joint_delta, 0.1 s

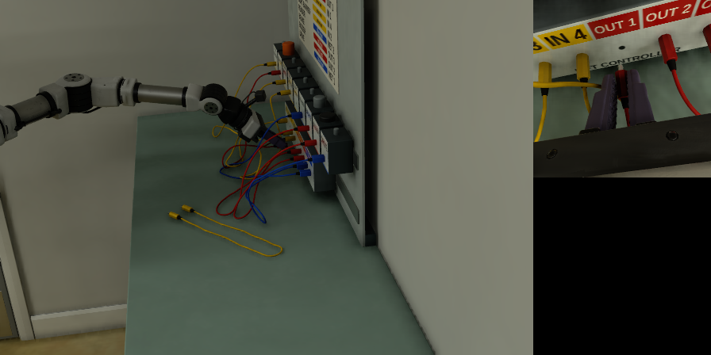R joints -52 92 98 67 105 37 -26, 1016 200 72, 76 0 -65, 0 -100 0, 13. Torso joints 605. Base. Camera 756 -1662 871, 10 90 -43, 99 -14 -6

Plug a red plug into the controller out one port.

R502500500498500498503487 B500500500
